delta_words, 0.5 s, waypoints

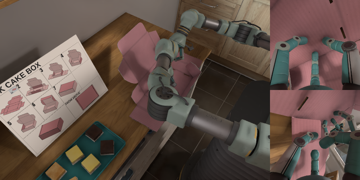R 169 761 791, -45 67 -58, -16 -71 -69, 10, tips 0 1 147, 16 9 109, -16 9 108. L 133 808 662, 0 100 1, -59 1 -81, 40, tips 0 28 146, 24 -14 147, -24 -14 147. Base. Camera 1686, 1 78 62, 100 -1 0

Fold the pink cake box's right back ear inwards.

R right 30 away 30 tipaway 9 ccw 8 tipleft 4 close 1t500499501i500500500m499500500 L down 12 near 1 tipnear 1 open 6t500503501i504496502m500498501 B500500500
